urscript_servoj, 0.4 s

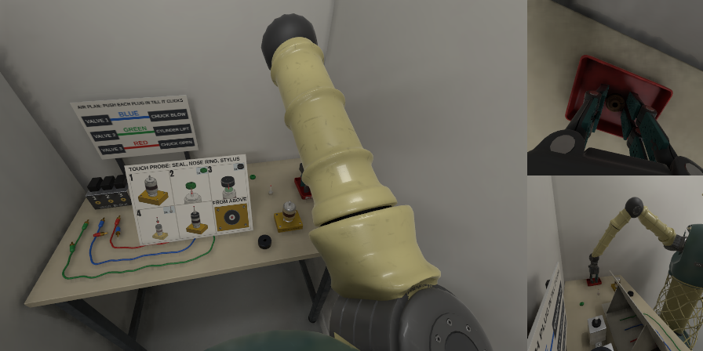R joints 120 22 -38 95 46 -34 35, 585 -709 24, 1 1 -100, -92 40 0, 33. Torso joints 780. Base. Head -40 40. Camera 116 -56 738, 59 -49 -64, -64 -77 0
servoj([2.0998, 0.3800, -0.6691, 1.6644, 0.7983, -0.5907, 0.6178])
rq_move(180)
set_torso([0.780])
set_base([0.000, 0.000, 0.0000])
set_head([-0.6897, 0.6978])

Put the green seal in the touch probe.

servoj([2.1011, 0.3799, -0.6696, 1.6660, 0.7982, -0.5902, 0.6171])
rq_move(163)
set_head([-0.6870, 0.6968])
